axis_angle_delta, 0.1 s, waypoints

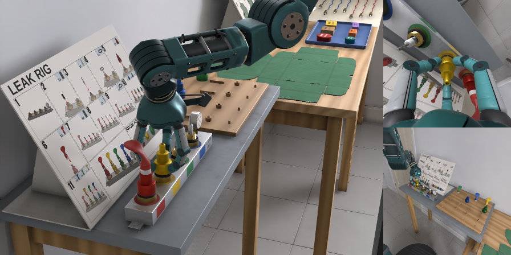R 438 191 55, 0 0 -100, 1 100 0, 28, tips 0 -22 151, 19 11 152, -20 12 152. Base. Camera 262 1167 605, 11 -90 -43, -99 -12 0

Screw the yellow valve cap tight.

position: 0.1 0.0 0.0; rotation: 0.38 -0.52 0.77 0.4; gripper: 2.8; thumb: 0.0 -0.1 0.0; index: 0.1 0.0 0.0; middle: -0.1 0.0 0.0
base: 0.1 0.0 0.0
